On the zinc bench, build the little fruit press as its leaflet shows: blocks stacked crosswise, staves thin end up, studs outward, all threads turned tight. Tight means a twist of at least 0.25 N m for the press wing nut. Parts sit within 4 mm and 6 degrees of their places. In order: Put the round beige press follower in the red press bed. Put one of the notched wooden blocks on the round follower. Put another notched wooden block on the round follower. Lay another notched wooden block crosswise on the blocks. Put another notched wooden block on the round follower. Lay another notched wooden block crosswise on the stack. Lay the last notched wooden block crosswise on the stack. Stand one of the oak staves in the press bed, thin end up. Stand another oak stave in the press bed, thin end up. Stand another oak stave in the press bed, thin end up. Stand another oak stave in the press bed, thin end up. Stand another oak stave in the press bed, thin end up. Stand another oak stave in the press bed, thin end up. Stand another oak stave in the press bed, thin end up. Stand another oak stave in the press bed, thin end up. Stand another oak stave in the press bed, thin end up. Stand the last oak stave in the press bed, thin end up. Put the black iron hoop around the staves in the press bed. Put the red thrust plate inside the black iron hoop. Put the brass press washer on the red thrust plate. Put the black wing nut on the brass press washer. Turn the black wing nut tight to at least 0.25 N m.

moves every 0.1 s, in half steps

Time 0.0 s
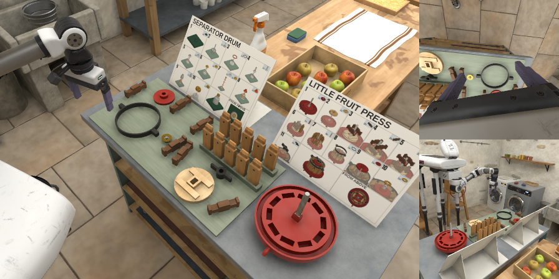C549 R416670434501600500410501543110e344630381

hold
R500494500
R500480500e500482500
R500464500e500464500
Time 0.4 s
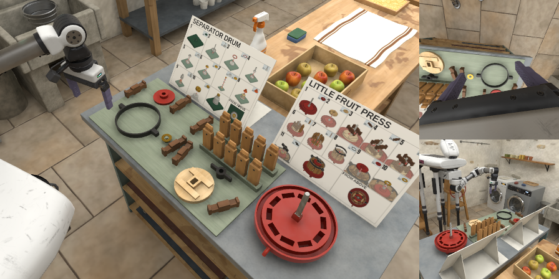C549 R416667434501600500410501543110e344629381

R500456500e500454500
R500460500e500458500
R500472500e500468500
hold
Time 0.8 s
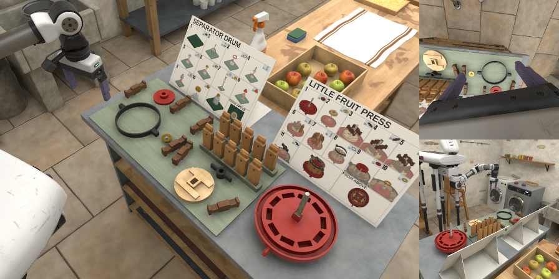C549 R416660434501600500410501543110e344620381

hold
hold
hold
hold
Re498510506
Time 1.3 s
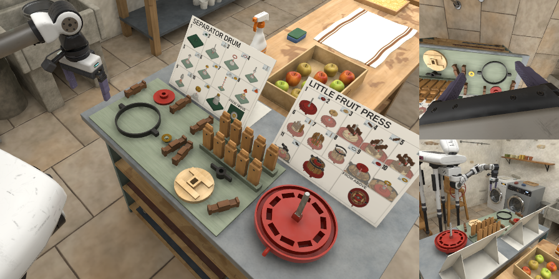C549 R415660434501600500410501543110e344620381

Re497526515
hold
hold
hold
hold
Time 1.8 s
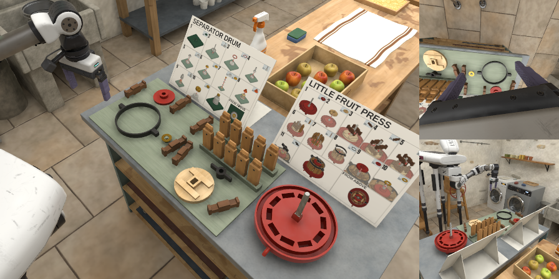C549 R416660434501600500410501543110e344623382

B505503492
B513508477
B523514460
B531518447
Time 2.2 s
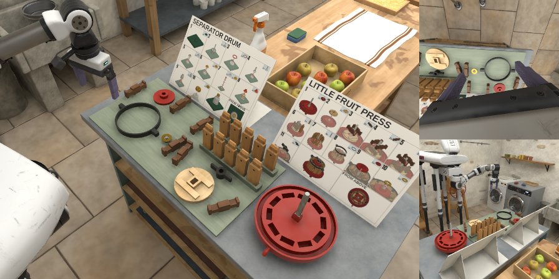C549 R424660437501600500412501548110e350623390

B537521438
B539522435
B537521437
B532518445
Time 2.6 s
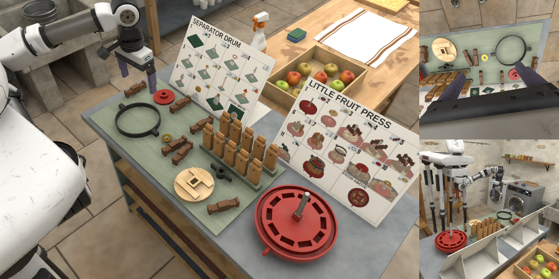C549 R449660445501600500421501562110e371623413

B525514458
B515509474
hold
hold
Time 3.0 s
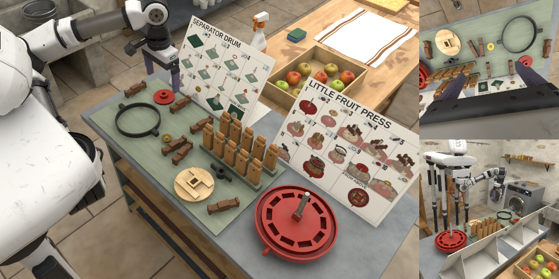C549 R467660448500600499429501570110e383623422

hold
hold
hold
hold
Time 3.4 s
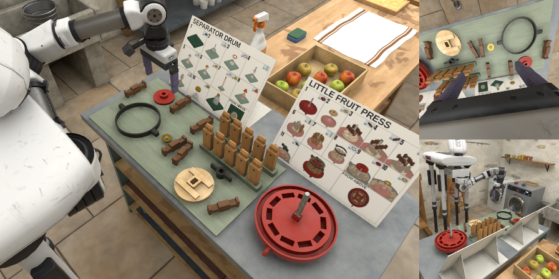C549 R467660448501600500428501570110e382623421

hold
R514510481499500502460
R529526460498500503460
R544552436491500509460
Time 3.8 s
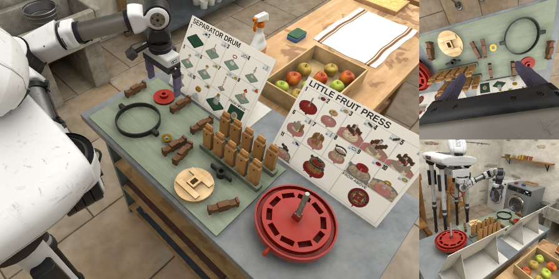C549 R469662443499600499428500570110e384623423

R551572421486500512500
R555584414484502515460e563510536
R555588414484502515460e572514537
R554590416484500515463e581522539
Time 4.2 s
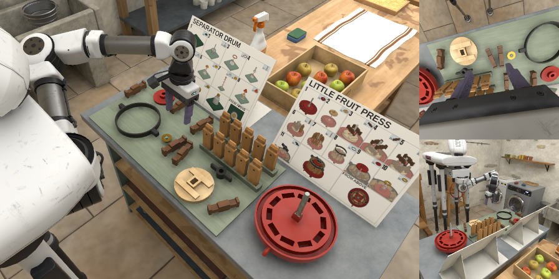C549 R479677428490599490429500570071e397625430

R553592417482500514500e583532539
R551596421482500514500
R547598425485500514500
R539600439486500512500
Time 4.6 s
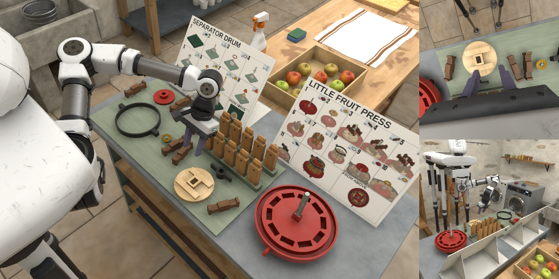C549 R491700409477595477429500570042e415634437

R530596452489500509500
R514576471
R501552486
R496526495500500500500
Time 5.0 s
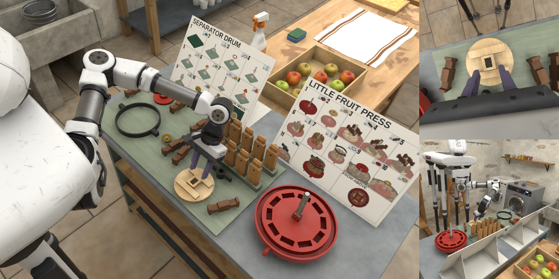C549 R495716402473592472429500570042e424644440

hold
hold
hold
hold
R494516495
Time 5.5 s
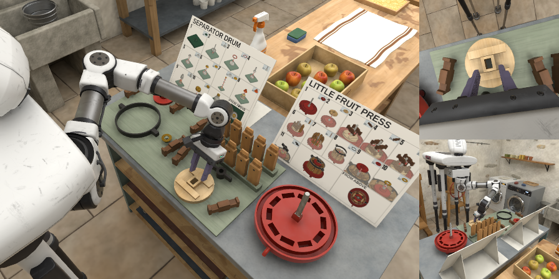C549 R495717402473592472429500570042e424645440

R488532489500502497500
R489534487
R491526491500500500500
R496516495
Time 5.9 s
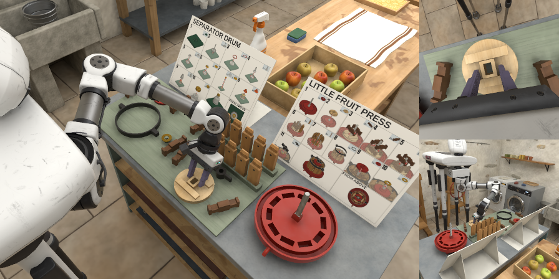C549 R492724400473592472429501571042e423648441

R500506497
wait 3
R500500500500500500460
R500500500500500500460
R500500500500500500460
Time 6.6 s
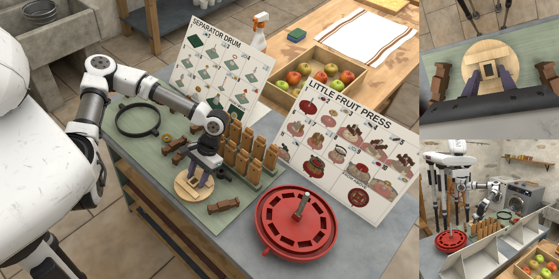C549 R492724399473592472429501571042e424648441

hold
R500500500500500500462
hold
R500486500
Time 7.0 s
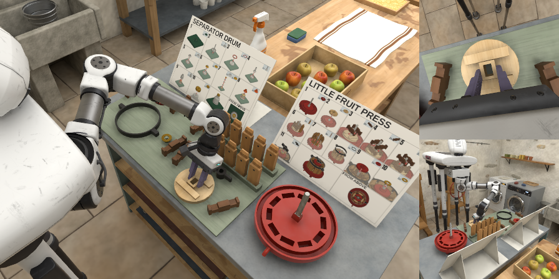C549 R492724399473592472429501571031e424648441

R500462500500498500500
R504428498500488500500e488456493
R513400492500472500500e485442489
R531386485500458500500e491442489
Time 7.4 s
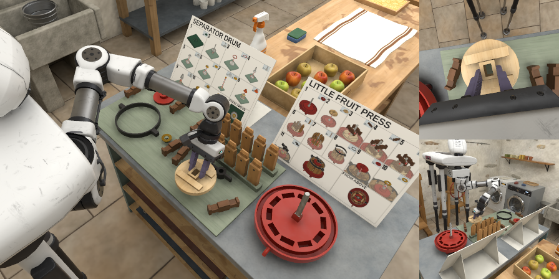C549 R494708398478592469420501560031e421640439

R550388475500448500500e507442488
R573404464499442502500e529444487
R593422454497442500500e549448487
R604432449498442499500e562476493
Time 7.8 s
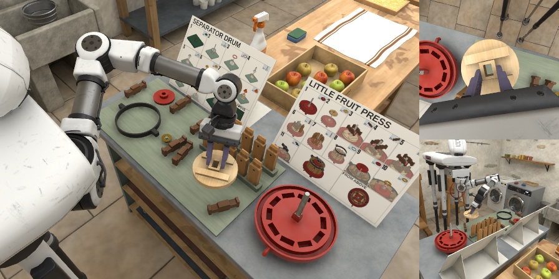C549 R511688390492592462403500523031e427628437

R605436451500440500500e566490494
R607440452498440499500e569500493
R610440451500440497500e571498490
R610442451500440497500e576492484
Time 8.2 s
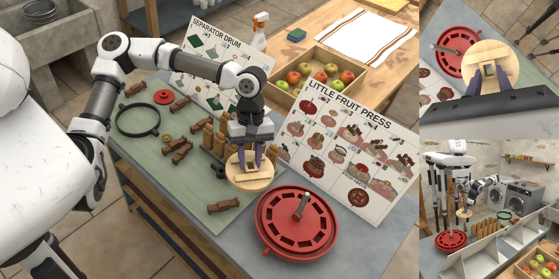C549 R533675379509592462402500479031e442627435

R610444451500440497500e583492479
R613450451500440497500e590502474
R615460450500442497500e595496465
R606484453500450500500e590506464
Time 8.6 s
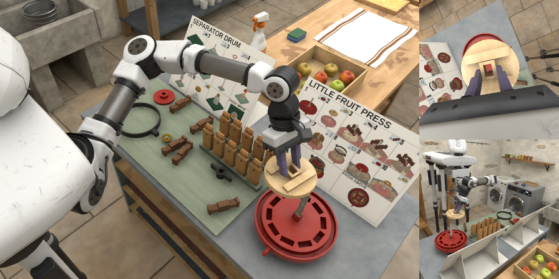C549 R557665369524592468420500441031e460625429

R587514462501464498500e574516470
R557538477501480498500e549520481
R526542492e518518496
R506532499e502514504
